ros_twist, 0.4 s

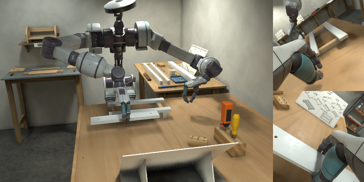R 745 -48 879, 0 0 -100, 100 0 0, 66, tips 21 12 153, 30 98 155, 6 99 155. L 611 392 891, 0 -15 -99, 0 99 -15, 8, tips 21 -44 153, 29 -73 155, 6 -72 155. Base. Camera 2153 -198 1496, -94 15 -31, 16 99 -3

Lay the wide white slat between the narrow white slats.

right_twist: {linear: {x: -0.001, y: -0.002, z: 0.010}, angular: {x: 0.00, y: 0.00, z: 0.00}}
right_gripper: {position: 0.051}
right_thumb: {thumb_x: 0.002, thumb_y: 0.008, thumb_z: 0.000}
right_index: {index_x: 0.000, index_y: 0.000, index_z: 0.000}
right_middle: {middle_x: 0.000, middle_y: 0.000, middle_z: 0.000}
left_twist: {linear: {x: 0.000, y: 0.000, z: 0.000}, angular: {x: 0.00, y: 0.00, z: 0.00}}
left_gripper: {position: 0.008}
left_thumb: {thumb_x: 0.000, thumb_y: 0.000, thumb_z: 0.000}
left_index: {index_x: 0.000, index_y: 0.000, index_z: 0.000}
left_middle: {middle_x: 0.000, middle_y: 0.000, middle_z: 0.000}
cmd_vel: {linear: {x: 0.000, y: 0.000}, angular: {z: 0.000}}
